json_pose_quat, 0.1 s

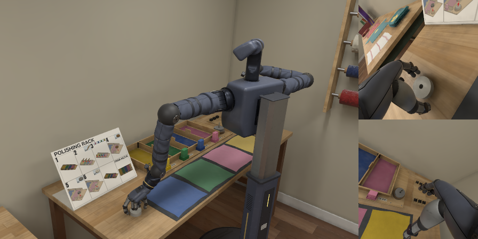R 420 -320 358, 0 0 -100, 100 0 0, 96, tips 15 -12 123, 21 106 124, 4 106 125, -13 107 122, -28 104 102. L 84 655 23, 0 0 -100, -16 -99 0, 74, tips 15 -2 124, 24 -92 125, 6 -91 125, -10 -41 66, -21 -39 60. Base. Camera -1055 1229 1009, 76 -54 -38, -57 -82 4
{"right": {"position": [0.420, -0.320, 0.358], "rotation": [0.000, 0.707, 0.707, 0.000], "gripper": 0.096, "thumb": [0.015, -0.012, 0.123], "index": [0.021, 0.106, 0.124], "middle": [0.004, 0.106, 0.125], "ring": [-0.013, 0.107, 0.122], "little": [-0.028, 0.104, 0.102]}, "left": {"position": [0.084, 0.655, 0.023], "rotation": [0.001, -0.997, 0.079, -0.001], "gripper": 0.074, "thumb": [0.015, -0.002, 0.124], "index": [0.024, -0.092, 0.125], "middle": [0.006, -0.091, 0.125], "ring": [-0.010, -0.041, 0.066], "little": [-0.021, -0.039, 0.060]}, "base": [0.000, 0.000, 0.000]}

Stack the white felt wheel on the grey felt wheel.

{"left": {"position": [0.084, 0.655, 0.018], "rotation": [0.001, -0.997, 0.079, 0.000]}}
